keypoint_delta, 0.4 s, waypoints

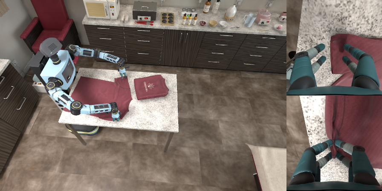R -244 1512 751, 0 100 0, 3 0 100, 1, tips 19 -9 129, 19 8 129, -19 8 129, -19 -7 129. L -221 1508 1299, 0 100 0, 34 0 -94, 44, tips 18 30 131, 19 -30 131, -19 -30 131, -19 30 131. Base. Camera 1540, 1 83 56, 100 -1 0

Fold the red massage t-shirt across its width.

R501500508499499504499499495t500517491i500474484m500473483r500526483 L502514495502499495498499504t500501500i500500500m500500500r500500500
